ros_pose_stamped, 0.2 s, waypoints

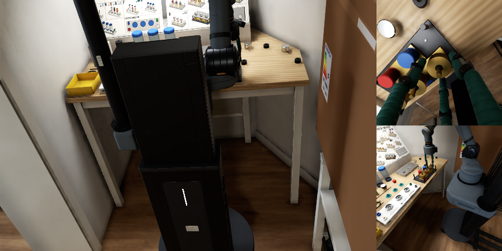R 455 -157 883, 0 0 -100, -1 -100 0, 58. Base. Camera -930 -234 1632, 78 18 -60, 11 -98 -15
pose: {position: {x: 0.4549, y: -0.1570, z: 0.8827}, orientation: {x: -1.000, y: 0.004, z: 0.000, w: 0.001}}
gripper: {position: 0.0585}
base: {forward: 0.0000, left: 0.0000, turn_left: 0.000}

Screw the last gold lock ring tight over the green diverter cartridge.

pose: {position: {x: 0.4550, y: -0.1567, z: 0.8832}, orientation: {x: -1.000, y: 0.001, z: 0.000, w: 0.002}}
gripper: {position: 0.0605}
base: {forward: -0.0004, left: 0.0000, turn_left: 0.000}
